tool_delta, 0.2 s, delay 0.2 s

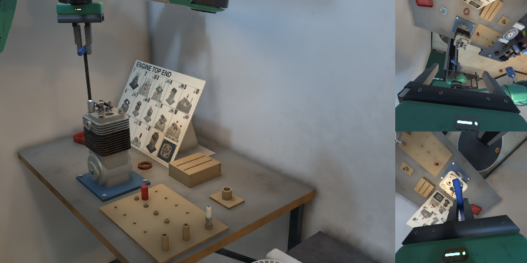R -305 218 1130, -1 100 0, -100 -1 -5, 13. L -169 52 1317, -28 83 -48, 79 -9 -61, 110. Base. Camera 610, 0 38 93, 100 1 0

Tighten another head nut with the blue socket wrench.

R502499471501501429487 L500500500 B500500500
